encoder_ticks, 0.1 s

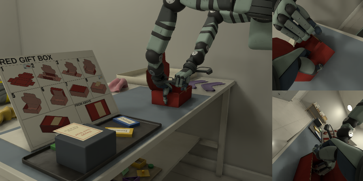R joints 93 16 40 105 -12 11 -97, 403 70 855, 11 26 -96, 15 95 27, 0, tips 30 55 86, 17 35 53, 4 34 54, -8 32 49. L joints 100 2 -2 86 -40 -10 -80, 458 91 800, 0 0 -100, -7 100 0, 4, tips 12 -35 102, 16 -51 105, 3 -51 104, -10 -51 101. Torso joints 785. Base. Camera -48 1101 1123, 54 -81 -23, -83 -56 1
3109,2226,2504,3247,1908,2171,941,0,30,55,86,17,35,53,4,34,54,-8,32,49,3189,2068,2024,3032,1598,1938,1138,4,12,-35,102,16,-51,105,3,-51,104,-10,-51,101,785,0,0,2048

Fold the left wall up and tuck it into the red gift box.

3074,2204,2499,3206,1891,2164,925,0,29,55,86,17,35,54,4,34,54,-8,32,49,3189,2068,2024,3033,1598,1939,1138,0,14,-55,92,17,-35,98,4,-43,101,-10,-48,100,785,0,0,2048
